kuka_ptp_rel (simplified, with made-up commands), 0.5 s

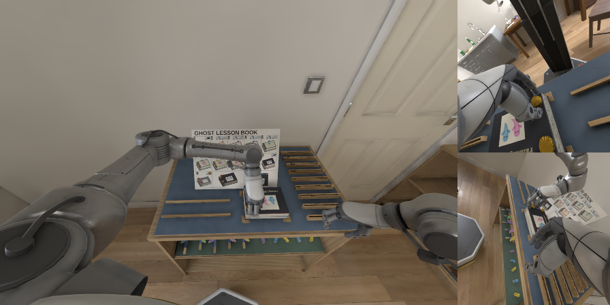R joints 14 69 -23 138 81 -63 -18, 443 -255 938, 0 0 -100, 29 96 0, 41, tips 14 22 134, 26 79 135, 7 79 135, -11 44 71. L joints 63 38 -71 105 107 -79 -79, 475 45 870, 0 1 -100, 89 46 1, 34, tips 14 -26 134, 25 -76 136, 7 -76 136, -11 -44 71. Torso joints 759. Base. Head 18 41. Camera 136 24 1465, 71 23 -66, 31 -95 0

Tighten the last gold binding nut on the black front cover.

R: PTP_REL {A1 -0.04, A2 -0.03, A3 -0.03, A4 -0.16, A5 0.05, A6 0.05, A7 -0.19}
R: GRIP(40.5)
L: PTP_REL {A1 -12.39, A2 10.27, A3 -0.02, A4 18.67, A5 -40.45, A6 24.54, A7 68.37}
L: GRIP(34.2)
